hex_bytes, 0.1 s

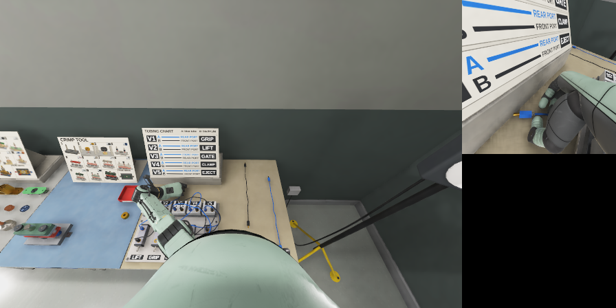R -338 899 485, -11 93 36, 96 0 28, 10, tips 23 36 129, 23 77 130, 8 53 89, -13 49 80. Base. Head 0 49. Camera 903, 0 75 66, 100 0 0

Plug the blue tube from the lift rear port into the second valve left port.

7F88008177F87FF802EA7800800800800800800800800800800800800800800800800800
